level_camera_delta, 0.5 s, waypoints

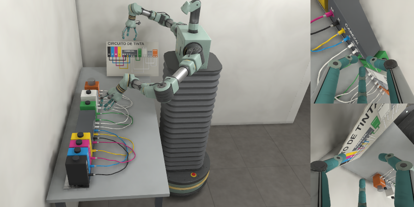R -187 846 2238, -17 98 -5, 22 -1 -97, 89, tips 0 -52 147, 45 26 147, -45 26 147. L -274 991 1414, -64 77 -6, -76 -64 -7, 24, tips 0 20 147, 17 -10 146, -17 -10 147. Base. Camera 1181, 3 56 83, 100 -4 0

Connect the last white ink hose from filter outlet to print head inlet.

R523506609492519492501t500500500i500500500m500500500 L500500500500500500500t500500500i500500500m500500500 B500500500
